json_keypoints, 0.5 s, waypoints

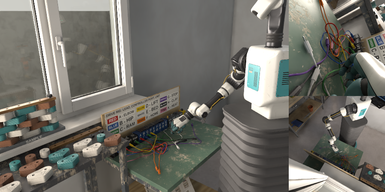R 293 -467 49, 33 -24 -91, 84 51 17, 25, tips 16 19 107, 16 75 107, 6 43 75, -9 40 66, -22 39 60. Base. Camera 685 920 783, -13 -94 -30, -99 15 -4
{"arm": {"points": [252.6, -438.5, 158.3, 273.8, -479.0, 45.1, 311.6, -456.0, 52.8], "thumb": [16.3, 19.3, 106.6], "index": [16.4, 74.8, 107.3], "middle": [6.2, 43.5, 74.8], "ring": [-9.5, 39.9, 66.4], "little": [-21.5, 39.0, 60.0]}, "base": [0.0, 0.0, 0.000]}

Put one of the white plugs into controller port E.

{"arm": {"points": [282.1, -433.4, 144.5, 271.1, -426.4, 23.1, 315.0, -419.2, 27.8], "thumb": [16.3, 19.0, 106.7], "index": [16.3, 74.2, 107.4], "middle": [6.2, 43.5, 74.9], "ring": [-9.5, 39.9, 66.5], "little": [-21.3, 38.3, 59.4]}, "base": [0.2, -0.1, 0.000]}
